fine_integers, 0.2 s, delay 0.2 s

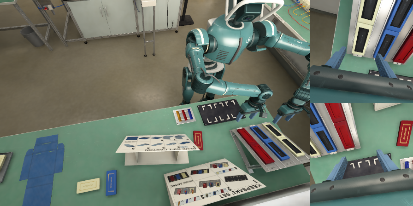R 500 -21 228, 28 -1 -96, -1 -100 1, 76. L 545 240 175, 34 0 -94, -1 -100 0, 76. Base. Camera 690 -608 990, -46 10 -88, 21 98 1
49995,-2124,22830,31051,-93,4372,7600,54513,24018,17472,30947,-109,5343,7600,0,0,0

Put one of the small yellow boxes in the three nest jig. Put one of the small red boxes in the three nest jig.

54056,2935,15807,30878,-115,5966,7600,56347,24350,11905,30738,-128,6452,7600,-2,-1,1
